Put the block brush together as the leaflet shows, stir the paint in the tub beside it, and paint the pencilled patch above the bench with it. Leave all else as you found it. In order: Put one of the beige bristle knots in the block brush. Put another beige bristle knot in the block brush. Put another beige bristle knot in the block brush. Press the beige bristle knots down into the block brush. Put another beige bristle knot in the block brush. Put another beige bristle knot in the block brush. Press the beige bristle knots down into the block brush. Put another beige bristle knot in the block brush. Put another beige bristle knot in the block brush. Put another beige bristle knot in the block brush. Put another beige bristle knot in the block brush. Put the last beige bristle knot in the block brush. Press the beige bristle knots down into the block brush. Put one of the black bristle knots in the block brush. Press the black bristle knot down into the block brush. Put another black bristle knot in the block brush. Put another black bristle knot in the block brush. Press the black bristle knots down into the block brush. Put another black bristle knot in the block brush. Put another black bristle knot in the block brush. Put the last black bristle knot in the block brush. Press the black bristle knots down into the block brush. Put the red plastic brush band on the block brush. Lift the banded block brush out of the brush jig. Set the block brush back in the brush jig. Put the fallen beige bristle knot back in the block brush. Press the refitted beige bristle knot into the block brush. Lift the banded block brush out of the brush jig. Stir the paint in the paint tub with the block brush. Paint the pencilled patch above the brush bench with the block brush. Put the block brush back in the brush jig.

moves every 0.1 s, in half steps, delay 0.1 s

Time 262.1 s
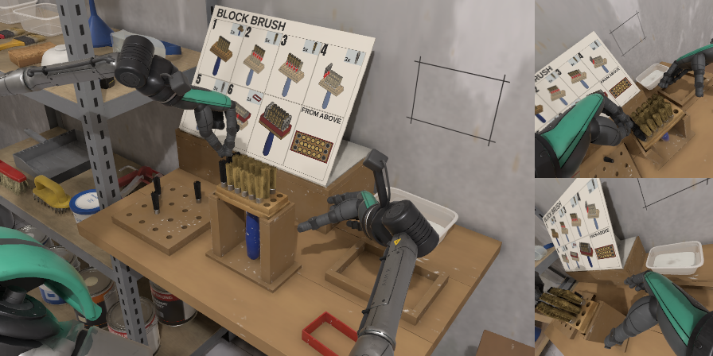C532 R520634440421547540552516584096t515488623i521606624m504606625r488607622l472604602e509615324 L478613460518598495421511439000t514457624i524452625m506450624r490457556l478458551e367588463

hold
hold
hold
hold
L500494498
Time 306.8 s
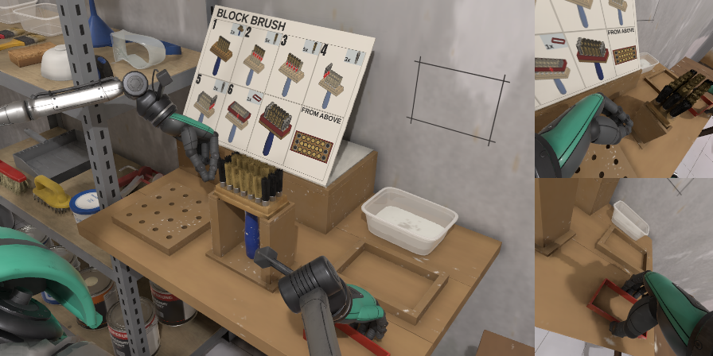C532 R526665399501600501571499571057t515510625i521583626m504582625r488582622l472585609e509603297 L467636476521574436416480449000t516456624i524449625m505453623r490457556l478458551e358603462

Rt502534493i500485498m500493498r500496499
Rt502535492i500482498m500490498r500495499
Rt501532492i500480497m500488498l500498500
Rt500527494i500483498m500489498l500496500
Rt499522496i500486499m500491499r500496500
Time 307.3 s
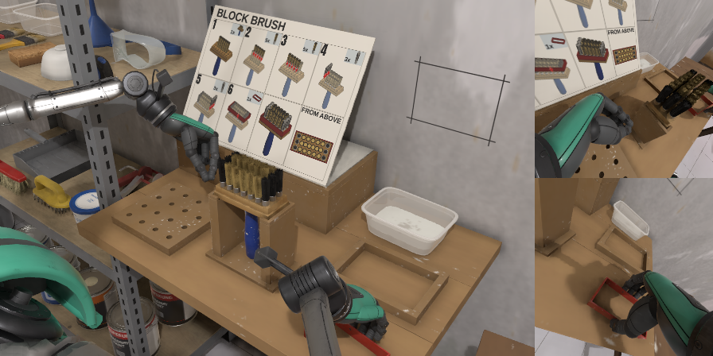C532 R526665399501600501571499571054t516514624i521583625m504583625r487582621l472581609e509603297 L467636476521574436416480449000t516456624i524449625m505453623r490457556l478458551e358603462

Rt499517497i500489499m500493499r500497500
Rt498513498i500492499m500495499r500498500
R500498498t498509499i500494500m500496500
R500490500t498508500i500495500
R498480500t499510500
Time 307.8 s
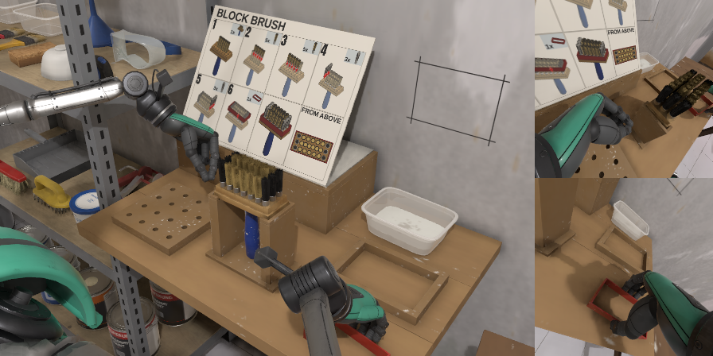C532 R526665399501600501571499571056t515511624i521582625m504582625r487582621l472578609e509603297 L467636476521574436416480449000t516456624i524449625m505453623r490457556l478458551e358603462

R498462502t500513499i500494499
R500444502t501516498i500493499m501495499
R501430504t501517498i500492499
R499424504500498500500
R499416506500496500500t500515498m500495499
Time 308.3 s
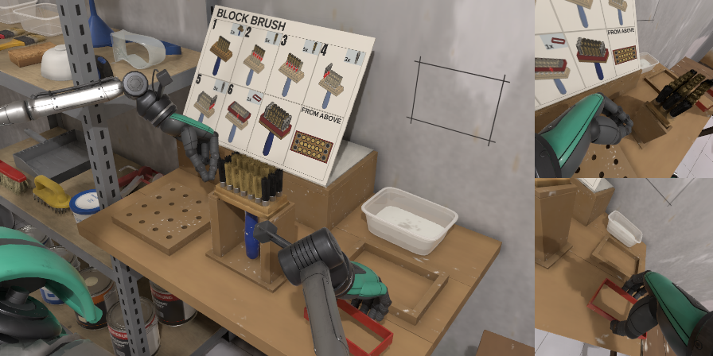C532 R526652400501600501571499571055t515512624i521582625m504582625r487582621l472578609e509600296 L467636476521574436416480449000t516456624i524449625m505453623r490457556l478458551e358603462

R499414508500496500500
R497412510500494502500i500493500
R496412515500494502500t500514499
R492412519498494500500
R489414524498494500500
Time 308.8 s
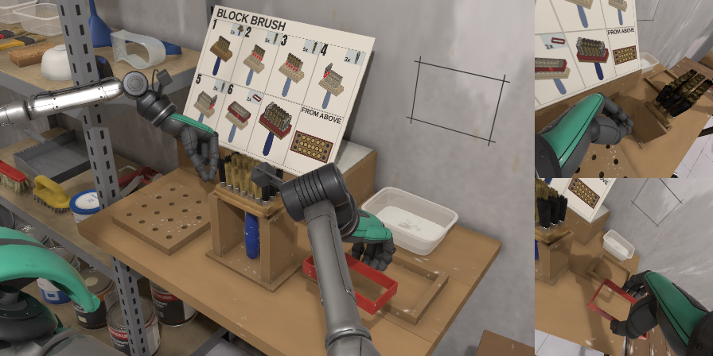C532 R525630402500600501568499574055t515511624i521582625m504582625r487582621l472578609e511596298 L467636475521574436416480449000t516456624i524449625m505453623r490457556l478458551e358603462

R486414530500494500500e514490549
R481416539500494502500 Le496494503
R472424550500494502500
R465434559500494500500
R458450566500494500500
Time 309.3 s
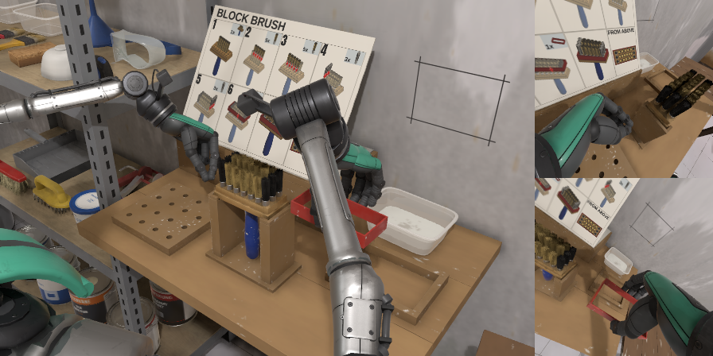C532 R519607414499600501563500578055t515511624i521582625m504582625r487582621l472578609e515593318 L467636476521574436416480449000t516456624i524449625m505453623r490457556l478458551e358602462

R455462570500494500500
R451474573
R447482574502496500500
R445490572502494500500
R446496568502494500500
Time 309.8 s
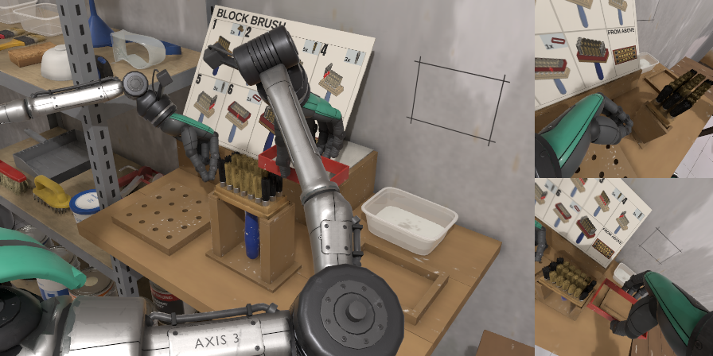C532 R508600432499600501560500580055t515511624i521582625m504582625r487582621l472578609e514591336 L467636476521574436416480449000t516456624i524449625m505453623r490457556l478458551e358602462

R446502564
R445508560
R446512553
R452516549500500500500
R457522540
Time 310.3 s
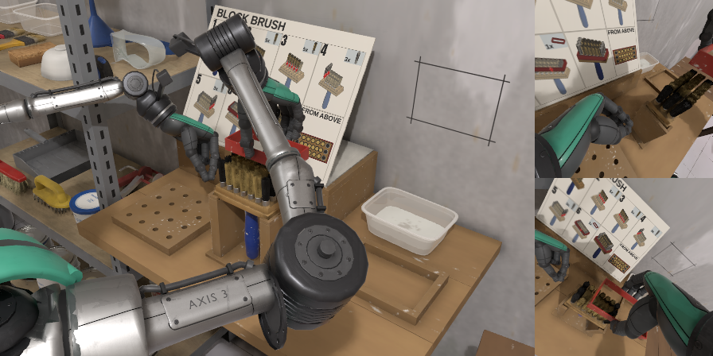C532 R494602448499600501558500582055t515511624i521582625m504582625r487582621l472578609e508590353 L467636476521574436416480449000t516456624i524449625m505453623r490457556l478458551e358602462

R466524531
R480520517
R493512507
hold
hold
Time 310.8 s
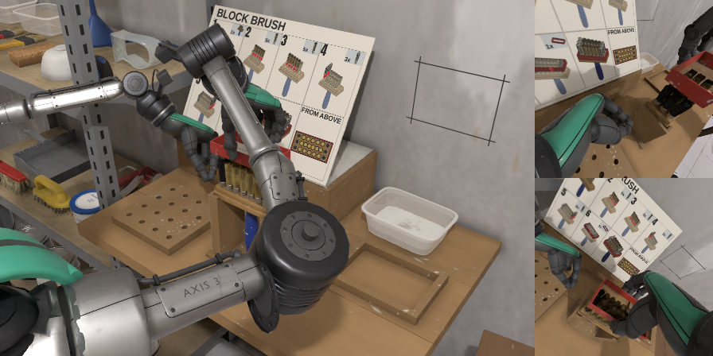C532 R488607453499600501558500581055t515511624i521582625m504582625r487582621l472578609e505591359 L467636476521574436416480449000t516456624i524449625m505453623r490457556l478458551e358602462

R500500498
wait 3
R500508500502504498500t501514498i499493499r501498500
R498518498502506498500
R498530498
R500538498
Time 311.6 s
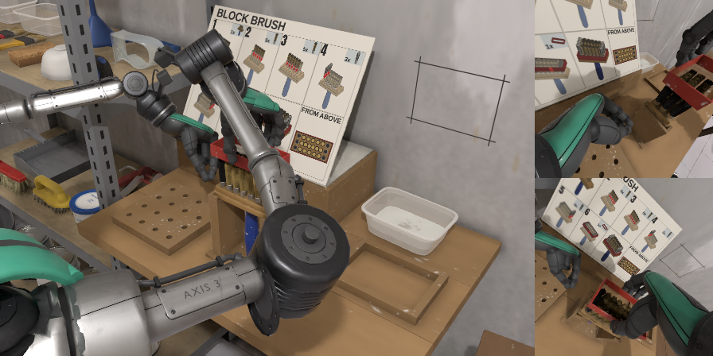C532 R487610453500600502560499580055t516512624i520582625m504582625r488581621l472578609e505592359 L467636476521574436416480449000t516456624i524449625m505453623r490457556l478458551e358602462

R500542498e499526494
R500544500t500513499
R500538500i500494500m500496499
R500530498
R500520498
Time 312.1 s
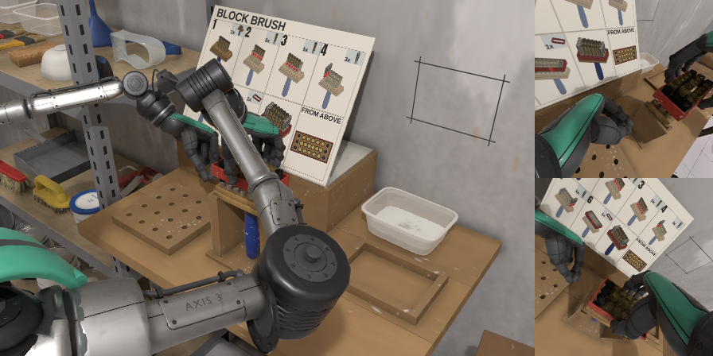C532 R488620453500600502560499580055t516512624i520582625m504582625r488581622l472578609e505598357 L467636476521574436416480449000t516456624i524449625m505453623r490457556l478458551e358602462

R498514498
hold
hold
R500500500
hold
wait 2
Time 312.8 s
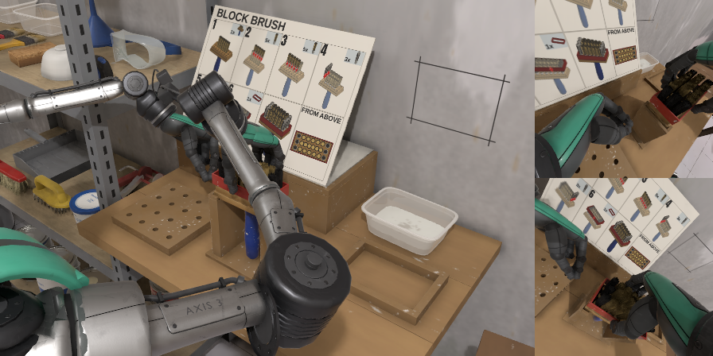C532 R487623453500600502560499580055t516512624i521582625m504582625r488581622l472578609e505599356 L467636476521574436416480449000t516456624i524449625m505453623r490457556l478458551e358602462

R500500500500500498500
R500502500
R500504500498498498500
R500504500
R500506500500500500500
R498508498
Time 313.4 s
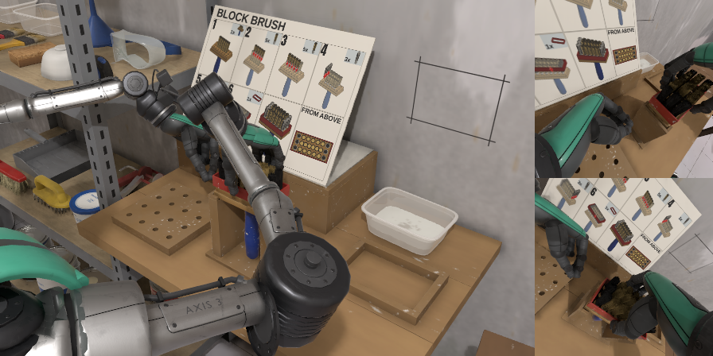C532 R488624453501600501559499580055t516512624i521582625m504582625r488581622l472578609e505599356 L467636476521574436416480449000t516456624i524449625m505453623r490457556l478458551e358602462

R498508498
R500506500
R500504500
hold
hold
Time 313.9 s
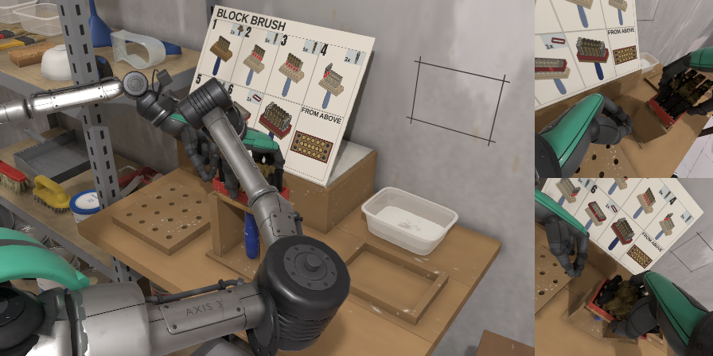C532 R487626453501600501560499580055t516512624i521582625m504582625r488582622l472578609e505600356 L467636476521574436416480449000t516456624i524449625m505453623r490457556l478458551e358602462

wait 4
R498498500
hold
hold
hold
R500504498
R500508498t499514499i500492500m500495500r499498500
R500510498
R500510500
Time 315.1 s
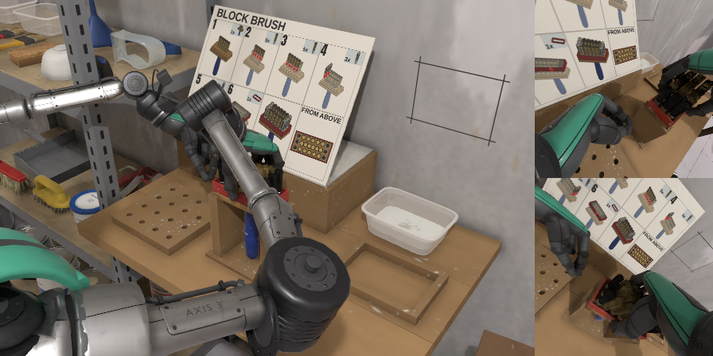C532 R487627453501600501560498580055t515512624i521582626m504582625r487582622l472578609e505600356 L467636476521574436416480449000t516456624i524449625m505453623r490457556l478458551e358602462

R500516498r500498500
R500520498
R500520498
Ri500492499m501494499
R500514498 L500500500
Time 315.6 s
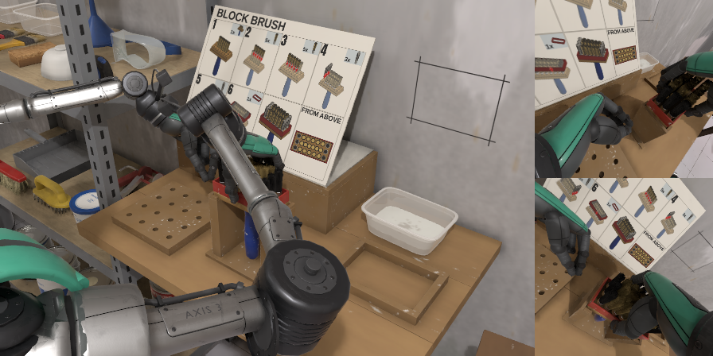C532 R487628453501600502560498580055t515512624i521582625m504582625r487582622l472578609e505601356 L467636475521574436416480449000t516456624i524449625m505453623r490457556l478458551e358602462

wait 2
R500506498t500510500i500494500m500496500
R500498498t500504500i500498500m500499500r500499500
R503486496498504502500t500499500i500501500m500501500r500501500l500501500
R509474493498506502500t500499500i500501500m500501500l500502500
R507468495500506500500t500498500i500502500m500502500r500502500l500503500
R503474496t500498500i500503500m500502500r500503500l500503500
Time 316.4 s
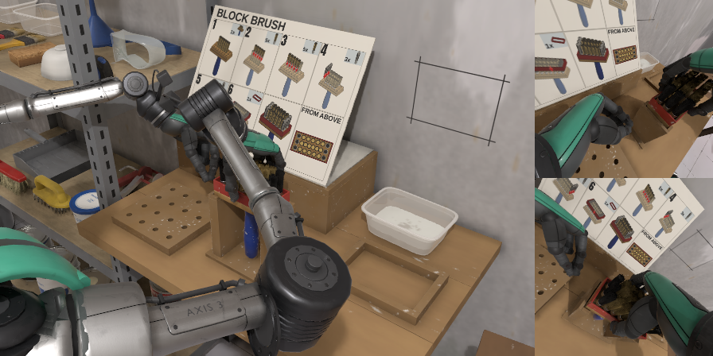C532 R488626452500600501561499579058t515510625i521584625m504583625r487583622l472579609e505599356 L467636476521574436416480449000t516456624i524449625m505453623r490457556l478458551e358602462

R500486498t500496500i500504500m500504500r500505500l500506500
R500494500l501506500
Ri500501500
Rt500503500i500497500m500497500r500497500l500497500
Rt500507500i500491500m500495500r500495500
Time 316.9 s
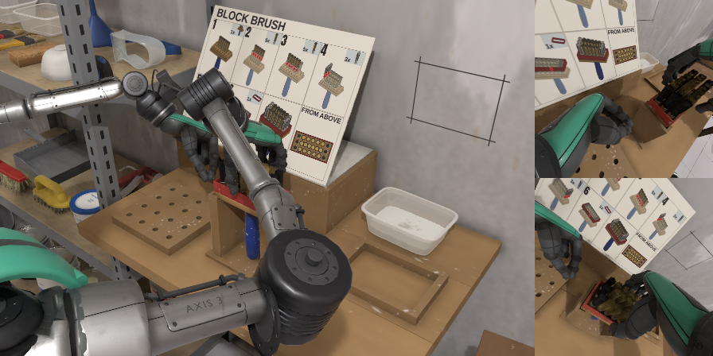C532 R489622452501600501562499578066t515506625i521587625m504587625r487588622l473587609e505598356 L467636476521574436416480449000t516456624i524449625m505453623r490457556l478458551e358602462

R500500500t500510500i500495500l499496500
Rt500504500i500495500m500495500r500495500l500496500
Rt500503500i500496500m500495500r500495500l500497500
Rt500502500i500498500m500499500
Rt501512498i500493499m500497499r500497500
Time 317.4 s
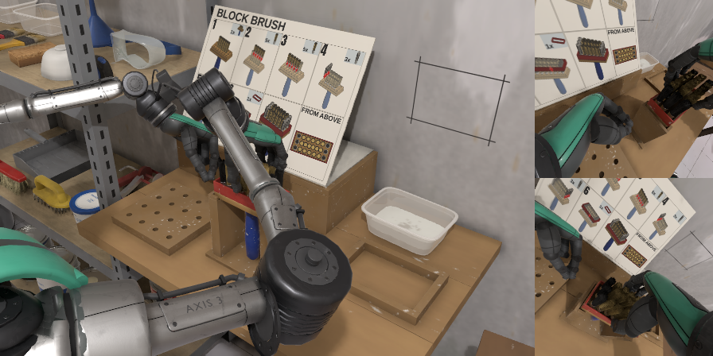C532 R489622452501600501562499578050t515514625i521579625m504579626r487580622l473580609e505598356 L467636475521574436416480449000t516456624i524449625m505453623r490457556l478458551e358602462

Rt501500500i500499500m500499500
Rt501508499i500495500m500496500r500494500l500495500
R500500500t500497500i500501500m500499500r501500500l500500499
R500502500r500501500l500501500
Rl500503500
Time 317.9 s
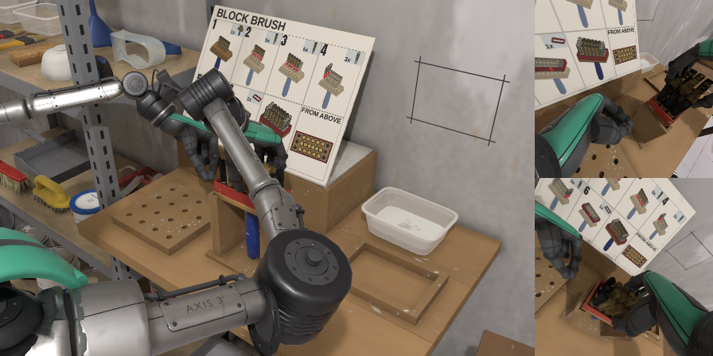C532 R489622452501600501562499578044t515517624i521576625m504577625r488577622l473578609e505598356 L467636475521574436416480449000t516456624i524449625m505453623r490457556l478458551e358602462

hold
R500500500
Rt500501500
hold
R500506500
R500512500
R500514500
R500520498
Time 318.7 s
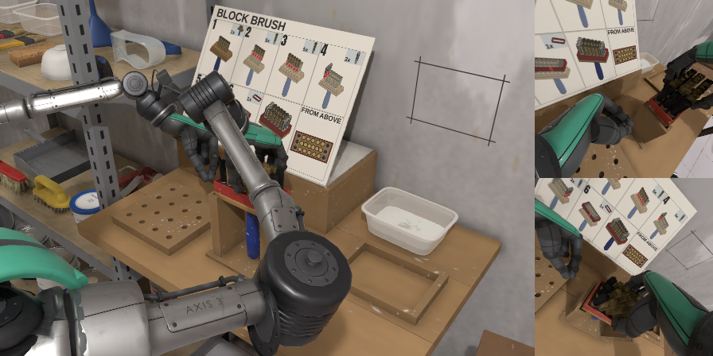C532 R489623452501600501562499578046t515516624i521577625m504577624r487578622l472580609e505598356 L467636475521574436416480449000t516456624i524449625m505453623r490457556l478458551e358602462

R500526498
R500532500m500501502
R500534500m500502502
Rt500506500i500498500m500501502
Rt501510499i500496500m500500501
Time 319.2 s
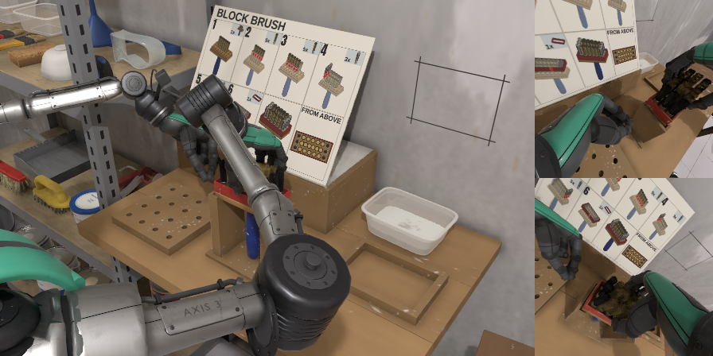C532 R489624452502600503562496578046t515516624i521577625m504577623r487578622l472580609e505599356 L467635475521574436416480449000t516456624i524449625m505453623r490457556l478458551e358602462

Rt501510499
Rr500495500l500495500
Rt501508500
R502530500t501507500
R502508500t501501501i500501501m500503502r500503500l500501500
R502482500t500491501i501509501m500510502r500511500l499511500e497496506
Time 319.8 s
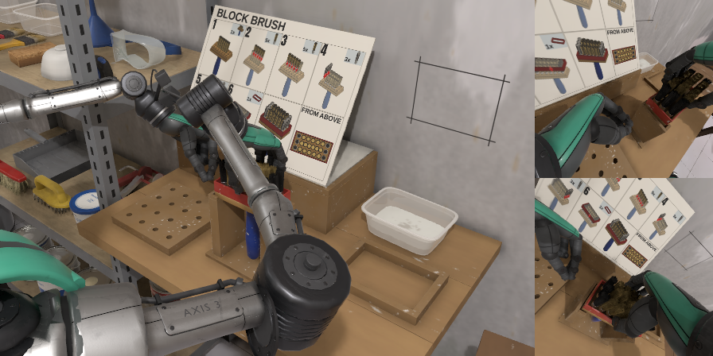C532 R489624452502600503562497578044t515518624i520577625m504577623r487575622l472576609e505599356 L467635475521574436416480449000t516456624i524449625m505453623r490457556l478458551e358602462

R502448500t500484500i501514500m500514501r501512500l500514500
R502418500t500484500r500514499l500515498
R498408498t500490499m500506500
R499418496502500502500
R513446488511500511500r500502500
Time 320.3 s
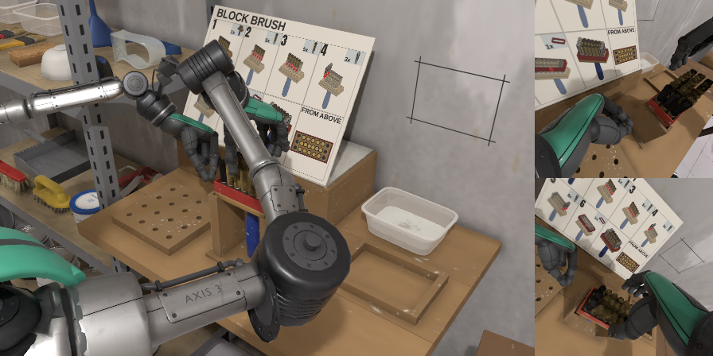C532 R489607452501600501562499578074t515502624i521591625m504591625r487591621l472594608e505590359 L467635475521574436416480449000t516456624i524449625m505453623r490457556l478458551e358602462

R529478478523500519500
R536496469529500524500
R532496466532502526500
R524496467530504526500
R518496467530504526500e512542426
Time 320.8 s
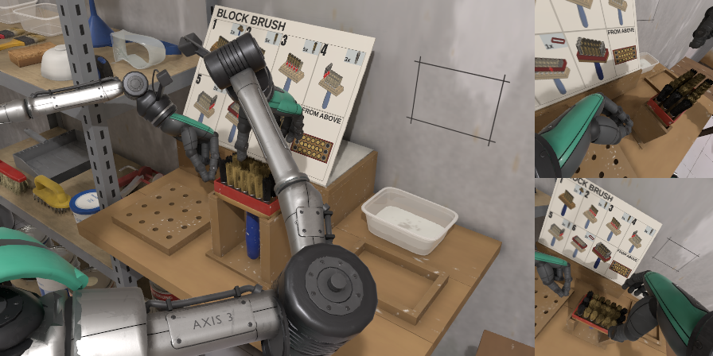C532 R495602447485597521563494577075t515501624i521591625m504592625r487593621l472594607e511596346 L467636475521574436416480449000t516456624i524449625m505453623r490457556l478458551e358602462

R514498470528504527500
R514498470528504527500
R514498470528506529500
R512496472528506529500
R511496474526506529500
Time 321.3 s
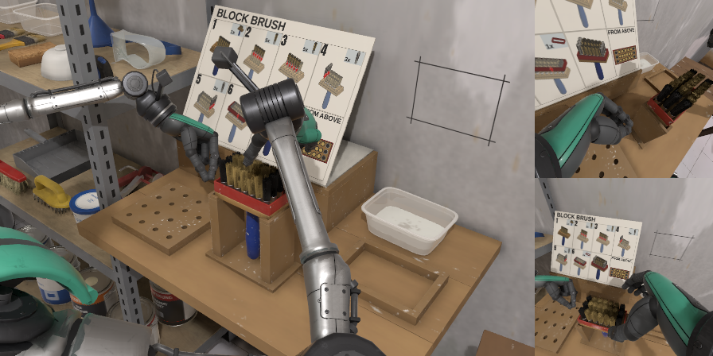C532 R498601440465582546569490572075t515501624i521591625m504592625r487593621l472594607e512605326 L467636476521574436416480449000t516456624i524449625m505453623r490457556l478458551e358602462

R511496476526506529500
R511496476526506529500
R511496476526506529500
R513496476526506531500
R513496478526506531500
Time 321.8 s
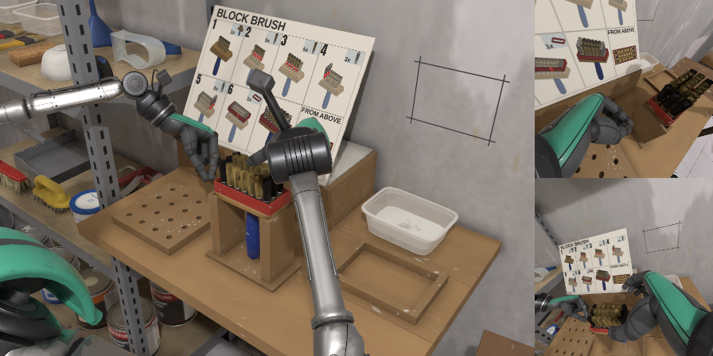C532 R501598434449554567576492565075t515501624i521591625m504592625r487593621l472594607e509609306 L467636475521574436416480449000t516456624i524449625m505453623r490457556l478458551e358602462

R515496478526506529500
R515494476526504529500
R517494476526504529500
R519496475526504529500
R519496473526502529500
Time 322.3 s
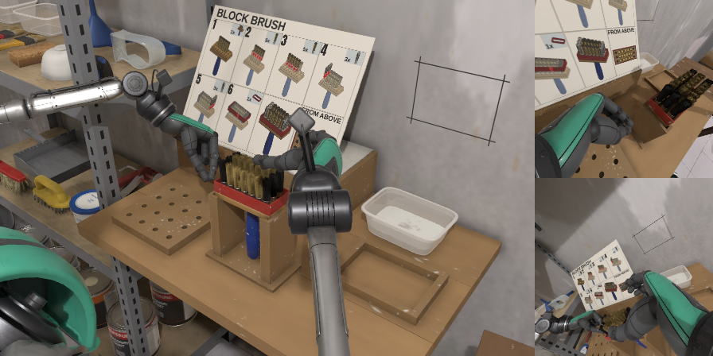C532 R504596429442525578580497560075t515501624i521591625m504592625r487593621l472594607e506609295 L467636475521574436416480449000t516456624i524449625m505453623r490457556l478458551e358602462

R516494472526502529500e483498466
R516494470528502529500
R516494470528502529500
R518496467528500531500
R516494466528498529500
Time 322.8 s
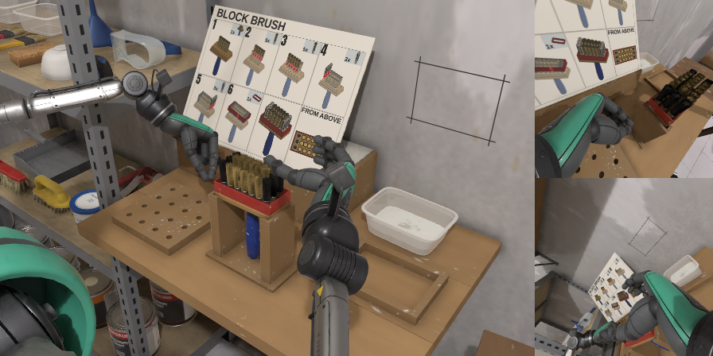C532 R509593420442487581581504559075t515501624i521591625m504592625r487593621l472594607e495622288 L467636475521574436416480449000t516456624i524449625m505453623r490457556l478458551e358602462

R514496466528498529500
R511494464530498526500t500501500
R511494464530498526500
R511494462530496526500 L500494500
R511492464530494526500 L500470498506496503500
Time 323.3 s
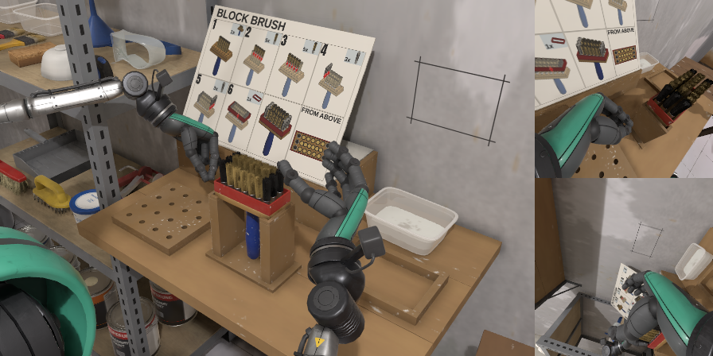C532 R514590410449453572578509562074t515502624i521591625m504592625r487593621l472594607e474646297 L467636475521574436416480449000t516456624i524449625m505453623r490457556l478458551e358601462

R509494464530494526500 L499440496513494506500
R509492464530494526500 L501420492522492511500
R509492464530494526500 L504414487528490514500
R510490466532494526500 L514414482530488516500
R508490467532494526500 L523420475530488516500
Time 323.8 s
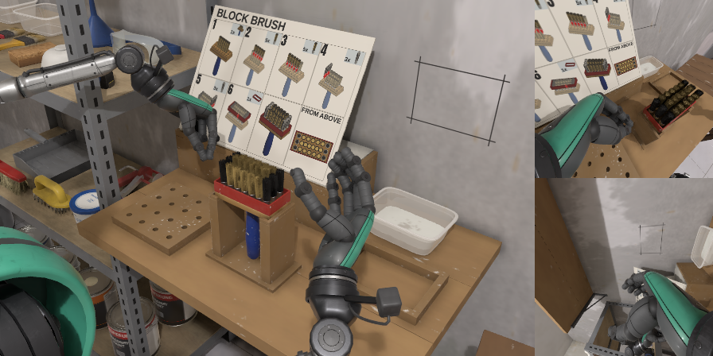C532 R517588401459427555573509567074t515502624i521591625m504592625r487593621l472594607e461653305 L467621474519584449421482441000t516456624i524449625m505453623r490457556l478458551e358593463

R508492471529494524500 L532430466530488516500
R510492472529494524500 L540440454530488516500e558440492
R511492474529494524500 L549458445530488516500
R509490477530494526500 L557474440532488516500
R509492479530494526500e464508535 L559494440530488516500
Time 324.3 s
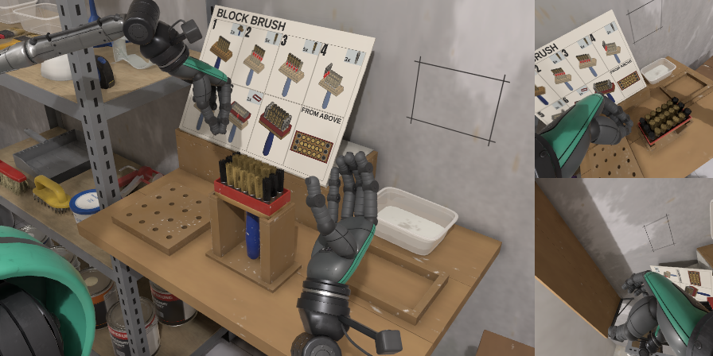C532 R520585392476408530568506573074t515502624i521591625m504592625r487593621l472594607e448657316 L476605466510596476431489429000t516456624i524449625m505453623r490457556l478458551e371578462

R507490479530494526500e473506524 L559504440528488514500
R508490483530496526500e480502515 L554514447524492511500
R508488487527496525500e482500515 L544514454517494508500
R505494491516496516500 L525510473
hold
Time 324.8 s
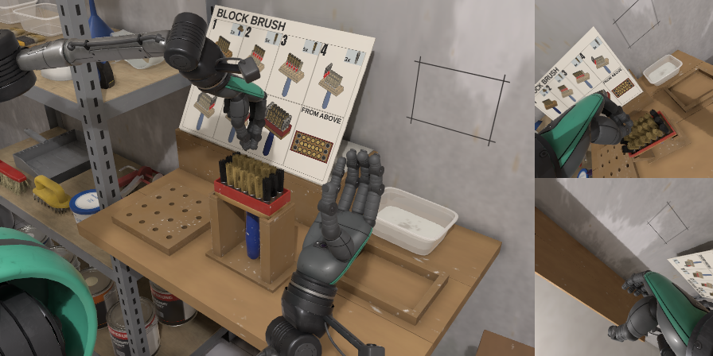C532 R523582386499400502563501578074t515502624i521591625m504592625r487593621l472594607e440658323 L491607451499600499439499421000t516456624i524449625m505453623r490457556l478458551e393572453

hold
hold
hold
R500498500502500500500
R498496500504496501500
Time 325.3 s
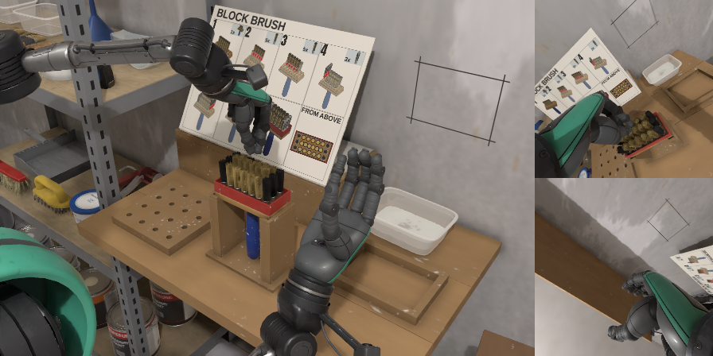C532 R523582385500400501563501578074t515502624i521591625m504592625r487593621l472594607e440658323 L491607451499600499439499421000t516456624i524449625m505453623r490457556l478458551e393572453

R498494502504490503500
R496494503507484505500 L500500500502500500500
R496492503511478507500
R494490503515472508500
R494488503515466508500
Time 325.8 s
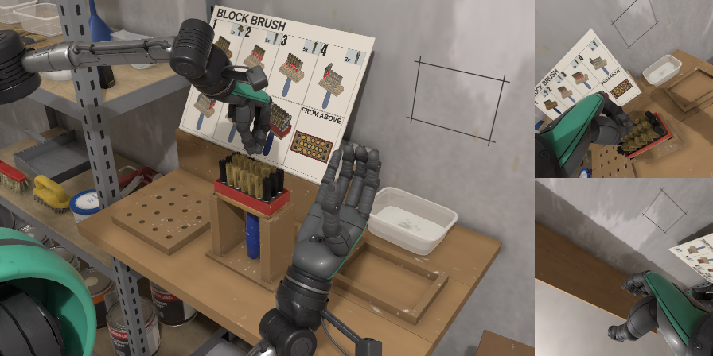C532 R523581386504400496554499584074t515502624i521591625m504592625r487593621l472594607e442658322 L491607451499600500439500421000t516456624i524449625m505453623r490457556l478458551e393572453

R493486505517460510500
R493486507518454512500
R491486509520450514500e521498491
R491484509520444516500
R489484511522438517500e525498491
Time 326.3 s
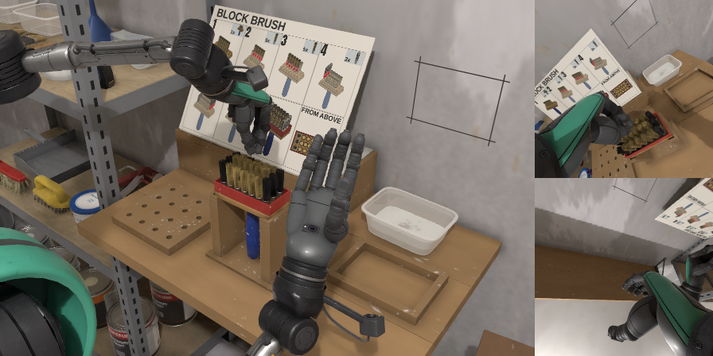C532 R522578387521404483515485598074t515502624i521591625m504592625r487593621l472594607e449657318 L491607451499600500439500421000t516456624i524449625m505453623r490457556l478458551e393571453

R488486514521432519500
R486486516521428519500e529496488
R484486518521422521500
R481488521519418524500
R479488523517414524500e536492483
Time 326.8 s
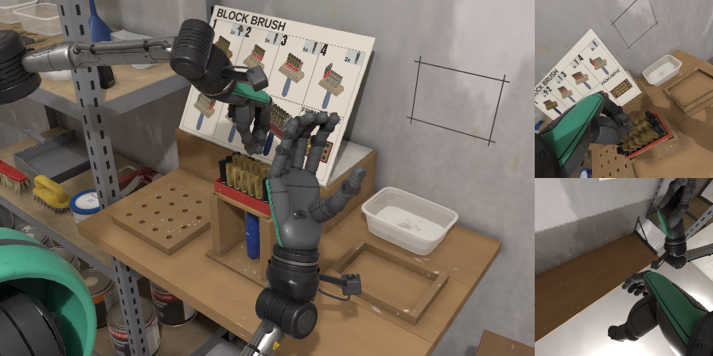C532 R519575392549414488457464583074t515502624i521591625m504592625r487593621l472594607e457656314 L491607451499600500439500421000t516456624i524449625m505453623r490457556l478458551e393571453

R477490523517410524500
R475492523516406526500e538488483
R471492522514404526500
R468492520512402527500e538484483
R466496519510400529500
